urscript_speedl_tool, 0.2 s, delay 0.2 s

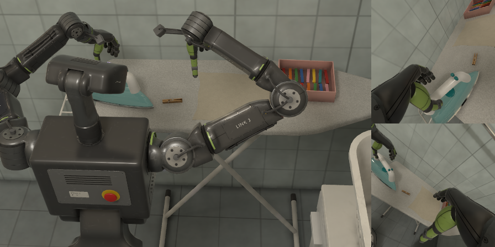R -19 1038 1263, 0 100 0, 8 0 100, 96, tips 15 -12 123, 21 106 124, 4 106 125, -13 107 122, -28 104 102. L -331 1208 1499, 0 100 -1, -62 -1 -79, 56, tips 15 -11 124, 21 -82 125, 4 -82 125, -12 -82 122, -28 -84 109. Camera 2268, -4 72 70, 100 5 0

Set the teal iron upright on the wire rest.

speedl(in_tool([0.000, 0.000, 0.000, 0.00, 0.00, 0.00]), a=5) # right
rq_move(0) # right
set_thumb([0.000, 0.000, 0.000]) # right
set_index([0.000, 0.000, 0.000]) # right
set_middle([0.000, 0.000, 0.000]) # right
set_ring([0.000, 0.000, 0.000]) # right
set_little([0.000, 0.000, 0.000]) # right
speedl(in_tool([0.015, -0.003, 0.002, 0.00, 0.00, -0.25]), a=5) # left
rq_move(105) # left
set_thumb([0.000, 0.000, 0.000]) # left
set_index([0.000, 0.000, 0.000]) # left
set_middle([0.000, 0.000, 0.000]) # left
set_ring([0.000, 0.000, 0.000]) # left
set_little([0.000, 0.000, 0.000]) # left
